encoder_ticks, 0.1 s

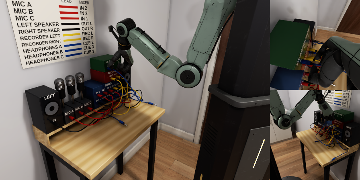R joints -49 6 120 -21 -107 110, 450 329 263, 18 56 -81, 50 -76 -42, 13, tips 22 34 129, 23 79 131, 8 52 89, -13 48 79. Torso joints 789. Base. Camera -465 469 539, 88 -25 -39, -27 -96 2
1493,2119,3408,1814,830,3301,13,22,34,129,23,79,131,8,52,89,-13,48,79,789,0,0,2048

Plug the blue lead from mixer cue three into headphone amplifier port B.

1497,2106,3445,1813,809,3286,12,22,35,129,23,78,130,8,52,89,-14,48,79,789,0,0,2048
